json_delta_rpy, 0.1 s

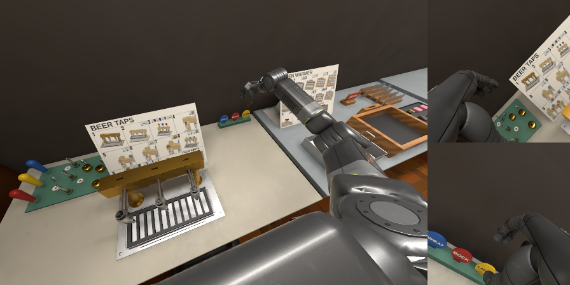R 636 -419 194, 18 0 -98, 98 0 18, 50, tips 15 16 124, 24 79 125, 6 82 125, -10 40 66, -21 39 59. L 380 339 460, 6 -6 -100, -96 28 -7, 96, tips 15 12 123, 21 -106 124, 4 -106 125, -13 -107 122, -28 -104 102. Base. Head -20 49. Camera 75 -27 630, 60 -23 -77, -34 -94 1

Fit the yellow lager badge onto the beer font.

{"right": {"position": {"x": 1.2, "y": -4.5, "z": -3.5}, "grip": 0.32, "thumb": {"thumb_x": 0.0, "thumb_y": 2.0, "thumb_z": 0.1}, "index": {"index_x": -0.1, "index_y": -2.7, "index_z": 0.1}, "middle": {"middle_x": 0.0, "middle_y": -3.7, "middle_z": 0.0}}, "left": {"position": {"x": -1.9, "y": 3.5, "z": -10.9}, "rotation": {"roll": -0.4, "pitch": -0.9, "yaw": -2.9}}}
